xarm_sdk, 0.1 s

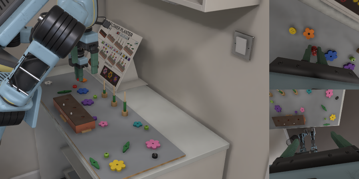R 375 -214 336, 0 0 -100, 0 -100 0, 110. L 634 257 47, 0 0 -100, 0 -100 0, 20. Base. Camera -214 -1161 784, 59 68 -44, 76 -65 1
right.set_servo_cartesian([375.2, -214.2, 335.7, -180.0, 0.0, 0.0])
right.set_gripper_position(850)
left.set_servo_cartesian([634.3, 257.5, 47.4, 180.0, -0.2, 0.0])
left.set_gripper_position(153)
base.move(0.0, 0.0, 0.0)

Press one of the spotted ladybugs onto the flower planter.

right.set_servo_cartesian([375.1, -214.3, 335.6, -180.0, 0.0, 0.0])
left.set_servo_cartesian([625.1, 246.7, 86.1, 180.0, -0.2, 0.3])
left.set_gripper_position(4)
base.move(-0.1, 0.1, 0.0)
